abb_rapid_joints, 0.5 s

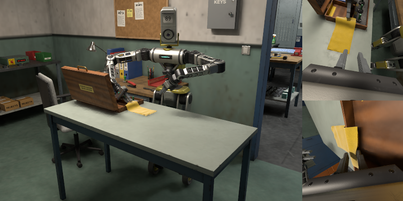R joints 75 62 -107 98 141 -40 -1, 408 -164 48, 3 79 -62, -2 -62 -79, 24. L joints 83 59 -92 108 123 -57 -64, 396 115 159, -12 -70 -71, -99 16 0, 30. Torso joints 463. Base. Camera 2037 950 680, -83 -47 -30, -49 87 -1
T_ROB_R: MoveAbsJ [75.0,62.0,-107.5,98.3,141.2,-39.9,-1.3], vmax, fine, tool0;
T_ROB_R: g_MoveTo 24.3;
T_ROB_L: MoveAbsJ [82.7,58.5,-92.4,107.9,123.4,-57.3,-63.7], vmax, fine, tool0;
T_ROB_L: g_MoveTo 30.3;
Set_torso [463.0];
Set_base [0.0,0.0,0.0];

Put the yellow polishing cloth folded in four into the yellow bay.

T_ROB_R: MoveAbsJ [75.4,61.6,-107.4,98.5,140.9,-39.6,-0.3], vmax, fine, tool0;
